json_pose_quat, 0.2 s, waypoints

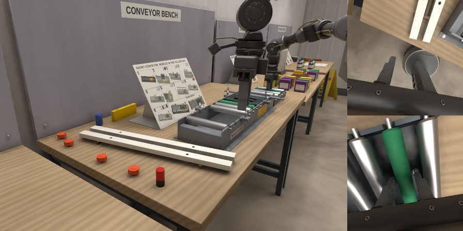R 399 -717 857, -1 0 -100, -20 -98 0, 39. L 410 339 1047, 0 0 -100, 1 -100 0, 39. Base. Camera 329 946 1214, 39 -86 -33, -91 -42 1
{"right": {"position": [0.399, -0.717, 0.857], "rotation": [0.001, 0.995, -0.100, -0.003], "gripper": 0.039}, "left": {"position": [0.410, 0.339, 1.047], "rotation": [0.000, -1.000, -0.003, -0.001], "gripper": 0.039}, "base": [0.000, 0.000, 0.000]}

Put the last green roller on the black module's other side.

{"right": {"position": [0.399, -0.716, 0.855], "rotation": [0.000, 0.995, -0.098, 0.000], "gripper": 0.000}, "left": {"position": [0.410, 0.340, 1.046]}}
